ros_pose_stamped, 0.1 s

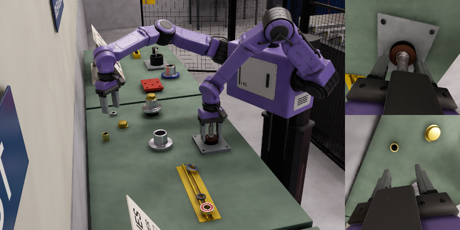R 623 -324 151, 0 0 -100, -94 -35 0, 55. L 345 -27 40, 0 0 -100, -92 40 0, 56. Base. Camera 1215 911 766, -53 -73 -44, -80 60 -4
right_pose: {position: {x: 0.6231, y: -0.3239, z: 0.1514}, orientation: {x: -0.822, y: 0.569, z: 0.003, w: 0.001}}
right_gripper: {position: 0.0550}
left_pose: {position: {x: 0.3451, y: -0.0275, z: 0.0399}, orientation: {x: -0.547, y: 0.837, z: 0.000, w: 0.001}}
left_gripper: {position: 0.0556}
base: {forward: 0.0000, left: 0.0000, turn_left: 0.000}

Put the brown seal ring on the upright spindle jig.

right_pose: {position: {x: 0.6231, y: -0.3240, z: 0.1510}, orientation: {x: -0.822, y: 0.569, z: 0.003, w: 0.001}}
left_pose: {position: {x: 0.3450, y: -0.0277, z: 0.0398}, orientation: {x: -0.547, y: 0.837, z: 0.000, w: 0.001}}
left_gripper: {position: 0.0697}
